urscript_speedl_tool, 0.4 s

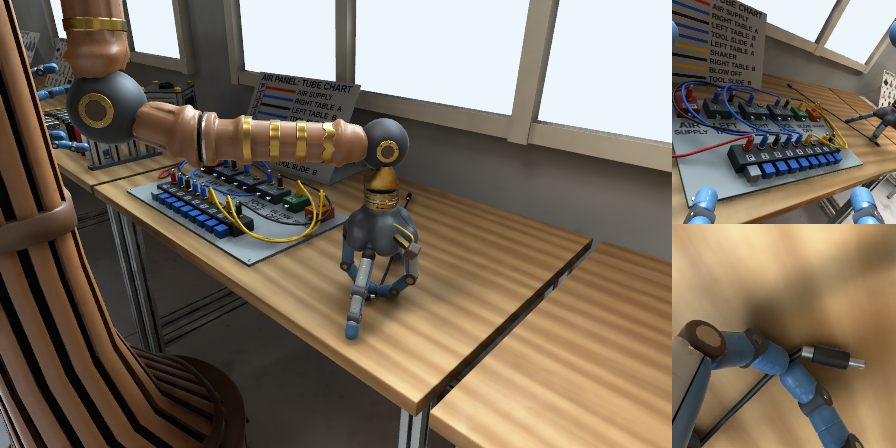R 75 501 733, 0 100 0, -92 0 39, 0, tips 0 -9 165, 133 0 167, 0 10 166, -135 0 167. L -664 261 1171, 98 -2 19, 5 -95 -32, 195, tips 0 110 179, 110 0 179, 0 -109 179, -109 0 179. Camera 505, 0 44 90, 100 0 0

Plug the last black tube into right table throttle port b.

speedl(in_tool([0.002, 0.000, -0.017, 0.00, 0.00, 0.00]), a=5) # right
rq_move(255) # right
set_thumb([0.000, 0.000, 0.000]) # right
set_index([-0.016, 0.000, 0.010]) # right
set_middle([0.000, 0.000, 0.000]) # right
set_ring([0.017, 0.000, 0.009]) # right
speedl(in_tool([0.000, 0.000, 0.000, 0.00, 0.00, 0.00]), a=5) # left
rq_move(0) # left
set_thumb([0.000, 0.000, 0.000]) # left
set_index([0.000, 0.000, 0.000]) # left
set_middle([0.000, 0.000, 0.000]) # left
set_ring([0.000, 0.000, 0.000]) # left
